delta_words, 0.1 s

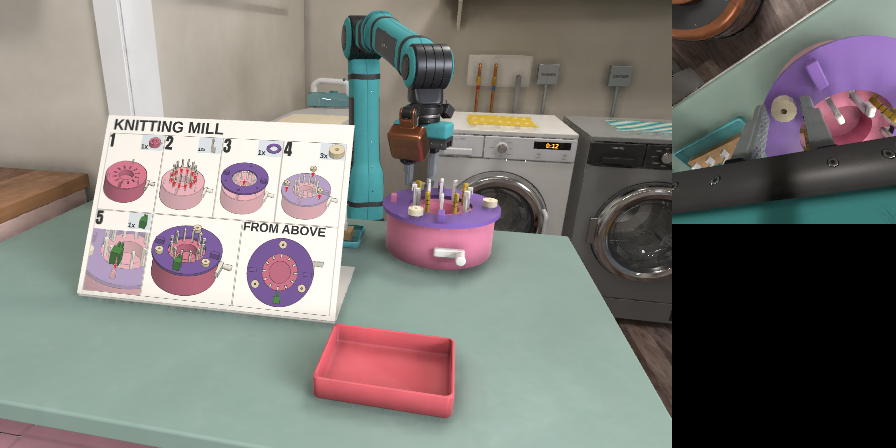R 175 282 1009, 0 100 1, 87 0 -49, 35. Camera 399, 0 35 94, 100 -1 0

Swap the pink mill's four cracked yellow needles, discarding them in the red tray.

R right 1 cw 32
